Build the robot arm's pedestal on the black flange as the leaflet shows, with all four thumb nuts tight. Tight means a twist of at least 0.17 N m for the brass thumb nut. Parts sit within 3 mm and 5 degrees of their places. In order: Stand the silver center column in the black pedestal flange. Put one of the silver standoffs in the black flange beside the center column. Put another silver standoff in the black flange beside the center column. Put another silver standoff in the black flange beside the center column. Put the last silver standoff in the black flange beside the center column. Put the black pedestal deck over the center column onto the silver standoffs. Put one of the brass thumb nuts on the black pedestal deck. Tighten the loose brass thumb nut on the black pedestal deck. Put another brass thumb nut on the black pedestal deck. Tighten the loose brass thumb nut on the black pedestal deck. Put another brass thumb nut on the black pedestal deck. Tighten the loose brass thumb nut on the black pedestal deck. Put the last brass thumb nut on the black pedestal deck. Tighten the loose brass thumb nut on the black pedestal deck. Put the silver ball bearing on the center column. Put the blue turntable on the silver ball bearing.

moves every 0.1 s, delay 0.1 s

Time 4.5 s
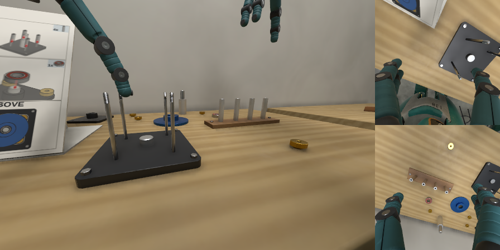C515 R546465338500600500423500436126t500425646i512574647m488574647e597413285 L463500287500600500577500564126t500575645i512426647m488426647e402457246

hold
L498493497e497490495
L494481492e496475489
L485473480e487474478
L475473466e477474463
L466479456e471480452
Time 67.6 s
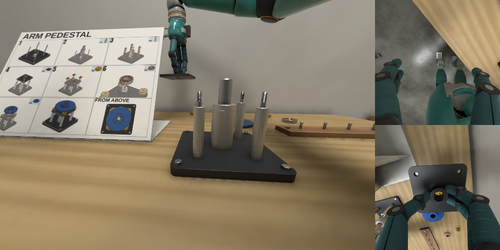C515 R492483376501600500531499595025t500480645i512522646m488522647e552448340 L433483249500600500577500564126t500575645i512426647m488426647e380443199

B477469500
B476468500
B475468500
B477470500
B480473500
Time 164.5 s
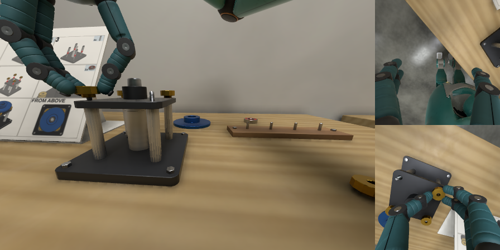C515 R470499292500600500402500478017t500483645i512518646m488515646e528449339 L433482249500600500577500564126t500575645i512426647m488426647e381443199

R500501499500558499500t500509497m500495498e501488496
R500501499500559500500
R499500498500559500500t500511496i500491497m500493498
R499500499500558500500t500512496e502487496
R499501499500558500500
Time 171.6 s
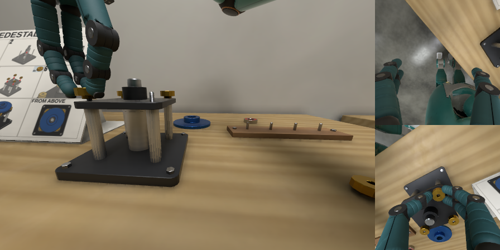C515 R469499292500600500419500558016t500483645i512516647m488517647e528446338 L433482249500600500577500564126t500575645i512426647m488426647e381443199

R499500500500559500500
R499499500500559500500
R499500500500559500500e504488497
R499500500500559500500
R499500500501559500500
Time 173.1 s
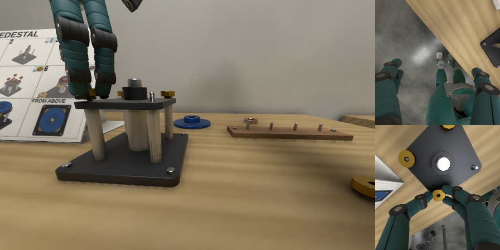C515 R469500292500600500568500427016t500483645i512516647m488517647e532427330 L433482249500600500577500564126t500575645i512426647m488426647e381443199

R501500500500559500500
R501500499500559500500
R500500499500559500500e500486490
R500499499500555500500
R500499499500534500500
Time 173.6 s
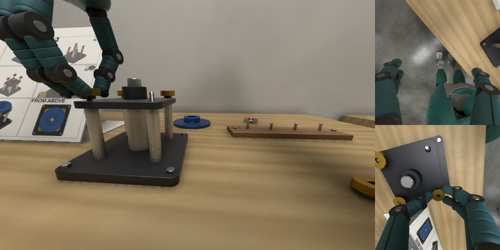C515 R469499292500600500465500406016t500483646i512516647m488516646e533419325 L433482249500600500577500564126t500575645i512426647m488426647e381443199

hold
hold
hold
R500498500t500506498i500495499m500495499
R500497500500496500500t500501500i500499500m500499500
R499495500500476500500t500498500i500501500m500501500
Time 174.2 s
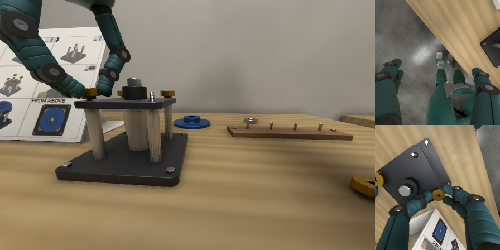C515 R469499292500600500448500415017t500482646i512516647m488517647e533417324 L433482249500600500577500564126t500575645i512426647m488426647e381443199

R499493500500453500500t500497500i500502500m500503500e501508507
R500495500500443500500t500497499i500504499m500504499e501510508
R500497500500441500500t500496500i500505500m500504500e499512508
R499499500500442500500m500503500
R499499500500441500500i500502500
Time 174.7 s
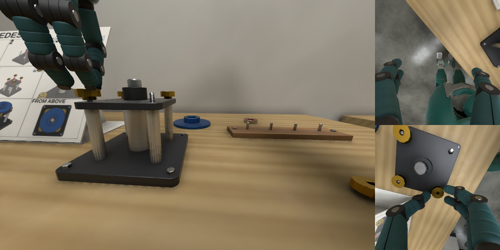C515 R469497292500600500536500407026t500478646i512521647m488520646e533422327 L433483249500600500577500564126t500575645i512426647m488426647e381443199

R500500500500441500500e497512506
R500500499500442500500
R499500499500442500500
R500501499500441500500e496513506
R500501500500441500500
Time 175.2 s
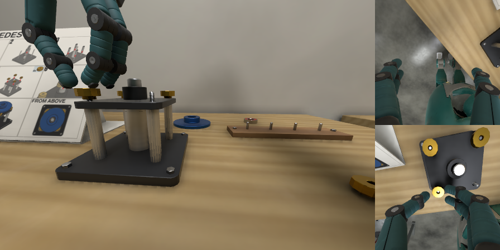C515 R469497292500600500600500490028t500477646i512522647m488522647e532429332 L433482249500600500577500564126t500575645i512426647m488426647e381443199

R500500499500441500500
R500500499500441500500e497510504
R501500499500441500500
R501500499500441500500
R501500500500441500500e498510504
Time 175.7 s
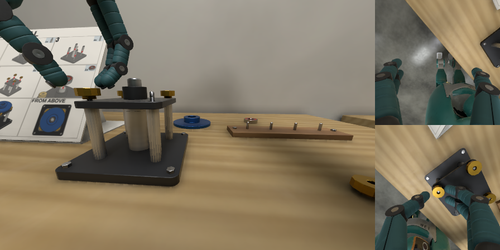C515 R469496291500600500553500585028t500477646i512522647m488522647e530436334 L433482249500600500577500564126t500575645i512426647m488426647e381443200

R500500500500441500500
R500500500500441500500
R500501500500441500500e499512505
R501500501500441500500
R501500500500441500500
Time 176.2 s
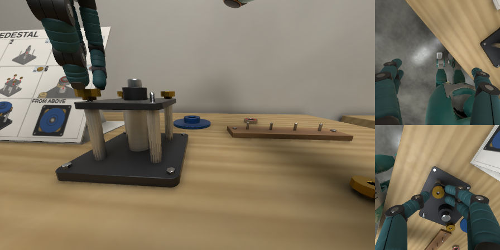C515 R469497291500600500447500585028t500477646i512522647m488522647e529442337 L433483249500600500577500564126t500575645i512426647m488426647e381443199

R501501500500442500500e498511503
R500503501500441500500
R500505501500441500500
R500506501500441500500e498513503
R500506501500445500500
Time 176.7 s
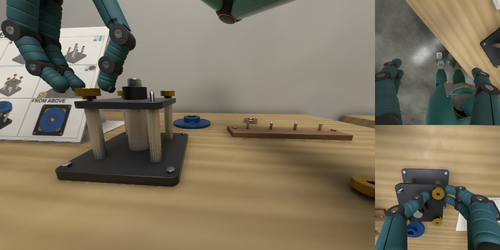C515 R470498292500600500400500490028t500477646i512522647m488522647e527450338 L433482249500600500577500564126t500575645i512426647m488426647e381443199

R500503500500465500500
R500502500
R500500500
hold
Rt500505500i500495500m500496500
Rt500506500m500495500
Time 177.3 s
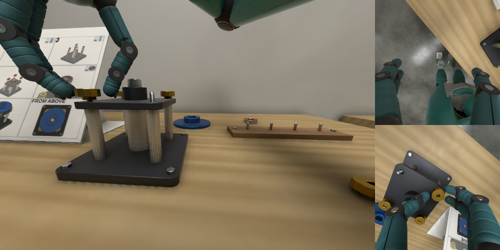C515 R470499292500600500413500451028t500477646i512522647m488522647e526453339 L433482249500600500577500564126t500575645i512426647m488426647e381443199

Rt500506500i500495500m500495500
Rt500506500i500495500m500495500
R500500500500504500500t500501500i500495500m500499500
R500500500500524500500t500504498i500498499m500498499
R500501499500546500500t500509497i500495498m500494498e503491499
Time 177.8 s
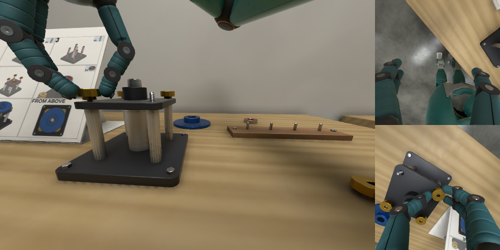C515 R470499292500600500410500457019t500481647i512516647m488518647e526453339 L433482249500600500577500564126t500575645i512426647m488426647e381443199

R500501499500557500500t500513495i500493497m500491497
R500500499500559500500t500511496
R500500500500558500500t500511495e503486498
R499500500500559500500t500512495i500492497m500490497
R499500500500560500500t500513495i500491497
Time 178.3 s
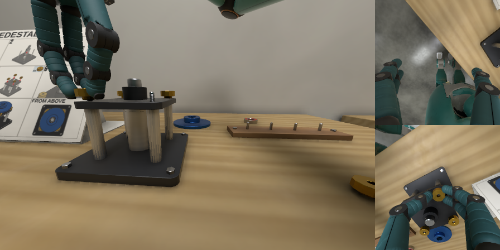C515 R470499292500600500419500558017t500483646i512516647m488517647e528447338 L433482249500600500577500564126t500575645i512426647m488426647e381443199

R500500500500559500500
R500500500500559500500e504487497
R499500500500559500500
R500500500500559500500
R500500500500559500500e504488497
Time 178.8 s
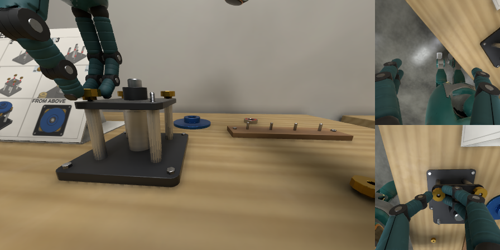C515 R469500292500600500517500599016t500483646i512516647m488517647e529441336 L433482249500600500577500564126t500575645i512426647m488426647e381443199

R500500501500559500500
R500500501500559500500
R500500500500559500500e502488495
R500500500500560500500
R501500500500558500500
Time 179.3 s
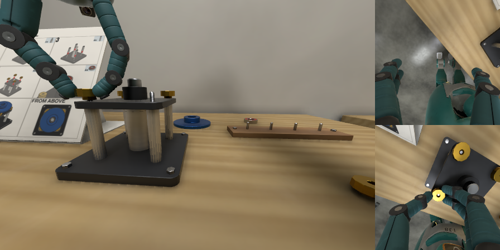C515 R469500292500600500596500529016t500483646i512516647m488517647e530435334 L433482249500600500577500564126t500575645i512426647m488426647e381443199

R501500500500559500500e504487495
R501500500500560500500
R501500500500559500500
R501500500500559500500e504487494
R501500500500559500500
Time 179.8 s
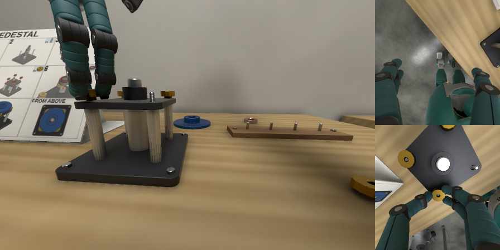C515 R469500292500600500568500427016t500483646i512516647m488517647e531429331 L433482249500600500577500564126t500575645i512426647m488426647e381443199

R501500500500559500500
R501500500500559500500e502486491
R501500499500559500500
R501500499500555500500
R500500500500534500500
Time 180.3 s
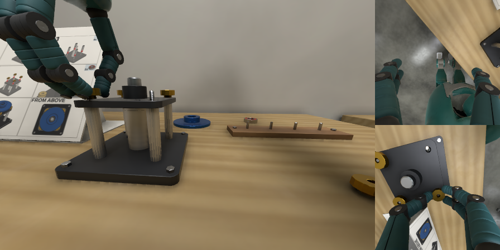C515 R469499292500600500465500406016t500483646i512516647m488517647e533421327 L433482249500600500577500564126t500575645i512426647m488426647e381443200

R500500500500512500500
hold
hold
R500498500t500509496i500494497m500493497
R500496500500496500500t500503499i500498499m500497499
R499495500500476500500t500499500i500501500m500501500
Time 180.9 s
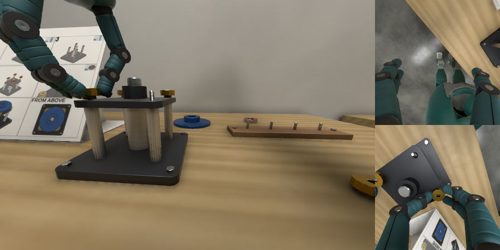C515 R470499292500600500447500415016t500483646i512516647m488517647e533420326 L433482249500600500577500564126t500575645i512426647m488426647e381443200

R499493500500453500500t500498500i500502500m500502500e500506505
R500494500500443500500t500497500i500503500m500504500e500508506
R499496500500442500500t500495500i500504500m500505500e499511507
R499499500500441500500i500504500e498513508
R499499500500442500500
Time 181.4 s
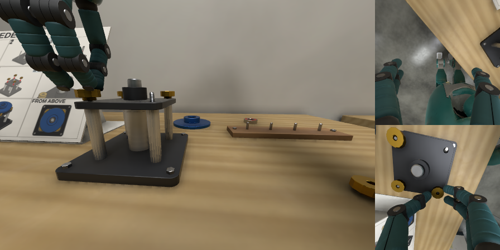C515 R469497292500600500525500403024t500479646i512519647m488520647e533424329 L433482249500600500577500564126t500575645i512426647m488426647e381443200

R500500500500441500500
R500501499500441500500e497512506
R499501499500442500500
R499500499500441500500
R500500499500441500500e498511505
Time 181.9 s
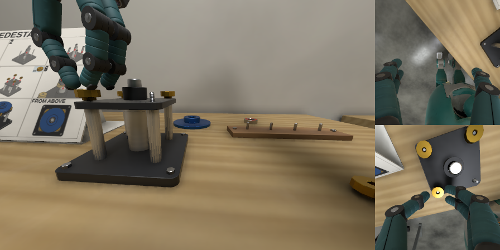C515 R469497292500600500598500479029t500476646i512522647m488522647e531431332 L433483249500600500577500564126t500575645i512426647m488426647e381443199

R501500499500441500500
R501500499500440500500
R500500500500441500500e498511505
R500501500500442500500
R500500499500442500500
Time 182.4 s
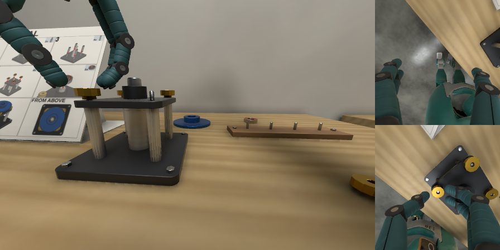C515 R469497292500600500561500579029t500476646i512522647m488522647e530438335 L433482249500600500577500564126t500575645i512426647m488426647e381443199

R501501500500441500500e499511504
R501500501500441500500
R501500500500441500500
R501499500500441500500e498510503
R501500500500442500500
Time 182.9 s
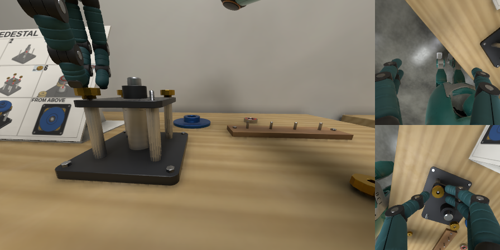C515 R469496292500600500456500590029t500476646i512522647m488522647e528444337 L433482249500600500577500564126t500575645i512426647m488426647e381443200

R500501500500441500500
R500504501500441500500e496513502
R500505501500441500500e496511501
R500506501500441500500e497513502
R500506501500445500500e497514502
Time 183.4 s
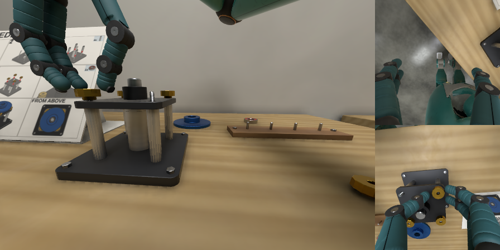C515 R470498292500600500400500501029t500476646i512522647m488522647e527451339 L433482249500600500577500564126t500575645i512426647m488426647e381443199

R500504500500466500500e498508501
R500502500500488500500
hold
hold
Rt500505500i500496500m500495500
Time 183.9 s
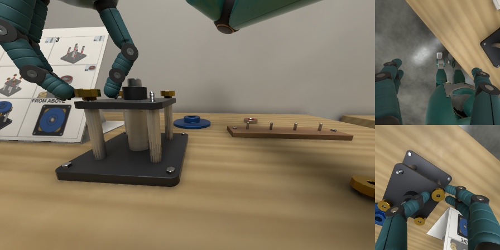C515 R470500292500600500413499451029t500476646i512522647m488522647e526455339 L433482249500600500577500564126t500575645i512426647m488426647e381443199

Rt500506500i500495500m500494500
Rt500506500i500495500
Rt500506500i500495500m500494500
Rt500501500i500495500m500499500
Rt500504499i500498500m500497499
Rt500508497i500495498m500494498
Rt500513494i500492496m500490496
R500500500500504500500t500514494i500491496m500490496
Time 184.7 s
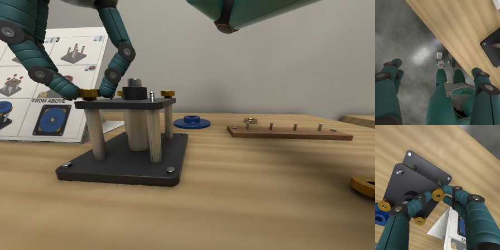C515 R470500292500600500413500451018t500482646i512517647m488517647e526455339 L433482249500600500577500564126t500575645i512426647m488426647e381443199

R500500499500524500500t500514494m500489496
R500499499500546500500i500491497
R500499499500557500500e502489498
R500499499500559500500t500513495
R500499499500559500500e503488498
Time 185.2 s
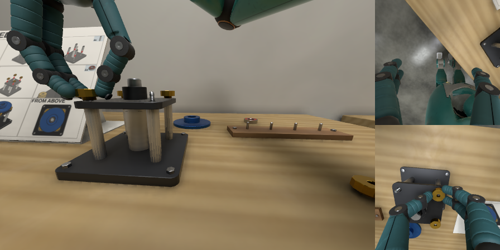C515 R470500292500600500400500507016t500483646i512516646m488517647e527452339 L433482249500600500577500564126t500575645i512426647m488426647e381443199

R499499499500559500500
R499500500500559500500e503487498
R499500500500560500500
R499499500500559500500
R499499500500558500500e502489497
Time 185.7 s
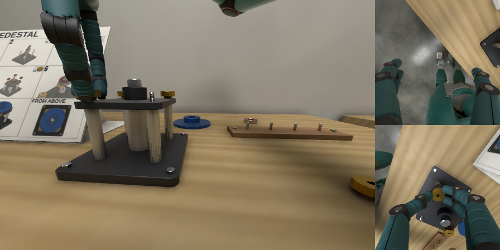C515 R469500292500600500463500593016t500483646i512516646m488516647e528446338 L433482249500600500577500564126t500575645i512426647m488426647e381443199

R499500500500559500500
R499499501500559500500e503487496
R500499501500559500500
R500499501500560501500
R500500501500559501500e505487496
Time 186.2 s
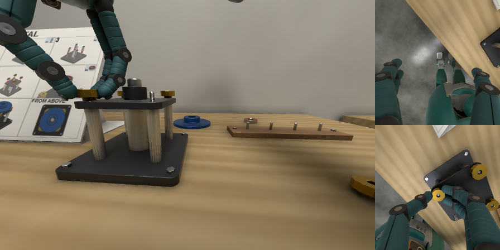C515 R469500292500600500566500575016t500483646i512516646m488516647e529440336 L433482249500600500577500564126t500575645i512426647m488426647e381443200

R500500501500559500500
R500499501500559499500
R500499501500558500500e501488494
R501500501500559500500
R501499500500559500500
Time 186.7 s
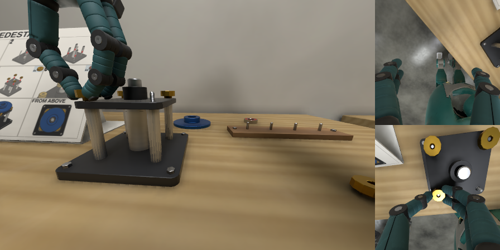C515 R469500292500600500597500474016t500483646i512516646m488516647e531433333 L433482249500600500577500564126t500575645i512426647m488426647e381443199

R501499501500559500500e503487494
R501500500500559500500
R501499500500559500500
R501499500500559500500e503486492
R501499500500559500500
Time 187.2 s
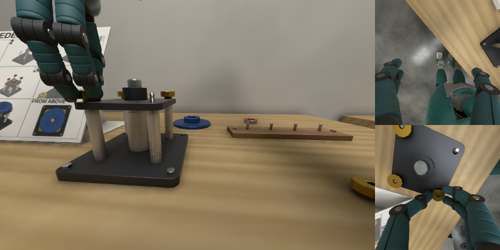C515 R469500292500600500520500402016t500483646i512516646m488516647e532428330 L433483249500600500577500564126t500575645i512426647m488426647e381443199

R501499500500555500500
R500500500500535500500
hold
R500499500500502500500
hold
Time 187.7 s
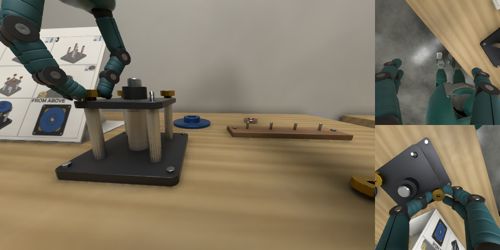C515 R469500292500600500447500415016t500483646i512516646m488516647e532422328 L433482249500600500577500564126t500575645i512426647m488426647e381443200

hold
R500498500t500510497i500493498m500492498
R500496500500496500500t500503499i500498499m500497499
R500494500500476500500t500499500i500501500m500501500
R499493500500454500500t500498500i500502500m500502500e500506504
R499495500500444500500t500497500i500503500m500504500e499508505
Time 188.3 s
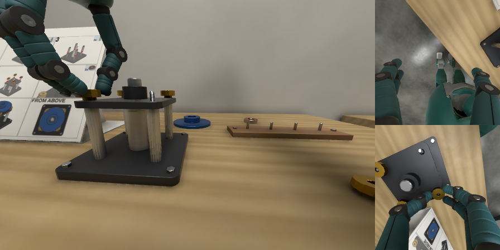C515 R469498292500600500469500405018t500482646i512517647m488517647e533423328 L433482249500600500577500564126t500575645i512426647m488426647e381443200

R499497500500441500500t500495500i500505500m500505500e499510506
R500498500500441500500i500504500
R500499500500442500500
R500500500500442500500
R499501499500441500500e496511505
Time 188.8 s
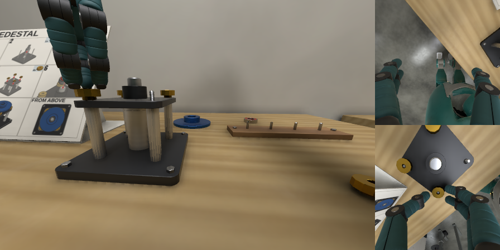C515 R469497292500600500570500429028t500477646i512522647m488522647e532429332 L433482249500600500577500564126t500575645i512426647m488426647e381443200

R499500499500441500500
R500500499500443500500
R500501499500442500500e496511504
R500500499500441500500
R500499499500441500500
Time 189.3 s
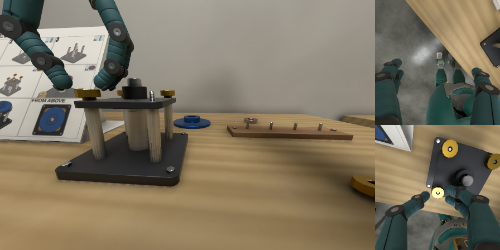C515 R469497292500600500595500531028t500477646i512522647m488522647e530436334 L433482249500600500577500564126t500575645i512426647m488426647e381443199

R501500500500442500500e498511504
R501501500500442500500
R501500500500442500500
R501500500500442500500e497511503
R500500500500442500500
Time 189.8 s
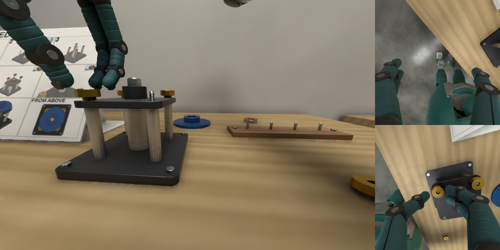C515 R469497292500600500515500599028t500477646i512522647m488522647e529442337 L433482249500600500577500564126t500575645i512426647m488426647e381443200

R501500500500442500500e498510503
R500500500500442500500
R500500500500442500500
R500501501500442500500e497511502
R501503501500442500500
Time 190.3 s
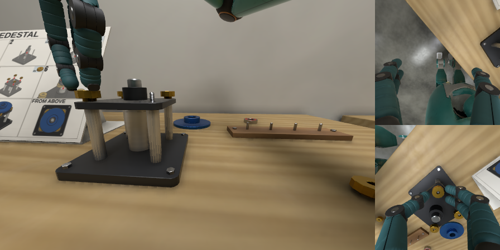C515 R469497292500600500419500559028t500477646i512522647m488522647e527449338 L433483249500600500577500564126t500575645i512426647m488426647e381443199

R501505501500441500500e499513503
R500506501500442500500e497514502
R500506500500446500500e496513501
R500505500500466500500e497507500
hold
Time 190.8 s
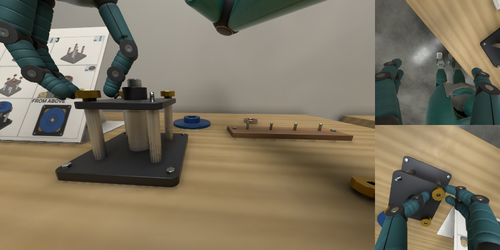C515 R470500292500600500408500461028t500477646i512522647m488522647e526456339 L433482249500600500577500564126t500575645i512426647m488426647e381443199

R500500500
R500499500500500500500
hold
Rt500506500i500495500m500495500
Ri500494500m500494500
Rt500506500m500494500
